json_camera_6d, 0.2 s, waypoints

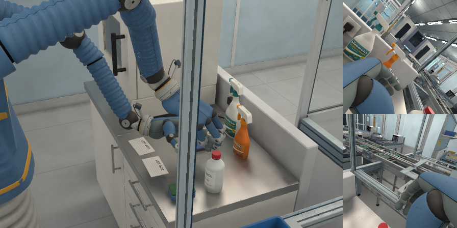R 127 82 1589, 27 71 65, 71 31 -63, 64, tips 26 30 198, 42 119 200, 11 120 200, -18 65 106. L 101 127 1757, 59 59 -55, -79 30 -53, 112, tips 26 -6 198, 37 -144 200, 7 -143 200, -21 -144 194. Camera 1143, 2 -86 -51
{"right": {"position": [0.127, 0.082, 1.589], "rotation": [0.652, -0.631, 0.420, 0.709, 0.310, -0.634], "gripper": 0.064, "thumb": [0.026, 0.030, 0.198], "index": [0.042, 0.119, 0.200], "middle": [0.011, 0.120, 0.200], "ring": [-0.018, 0.065, 0.106]}, "left": {"position": [0.101, 0.127, 1.757], "rotation": [0.151, -0.747, -0.648, -0.792, 0.301, -0.532], "gripper": 0.112, "thumb": [0.026, -0.006, 0.198], "index": [0.037, -0.144, 0.200], "middle": [0.007, -0.143, 0.200], "ring": [-0.021, -0.144, 0.194]}}

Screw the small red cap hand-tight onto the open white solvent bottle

{"right": {"position": [0.127, 0.082, 1.589], "rotation": [0.660, -0.621, 0.422, 0.704, 0.315, -0.637], "gripper": 0.064, "thumb": [0.027, 0.030, 0.198], "index": [0.041, 0.119, 0.200], "middle": [0.011, 0.120, 0.200], "ring": [-0.018, 0.065, 0.106]}, "left": {"position": [0.101, 0.127, 1.757], "rotation": [0.144, -0.752, -0.643, -0.801, 0.293, -0.522], "gripper": 0.112, "thumb": [0.026, -0.006, 0.198], "index": [0.037, -0.143, 0.200], "middle": [0.007, -0.143, 0.200], "ring": [-0.021, -0.144, 0.194]}}
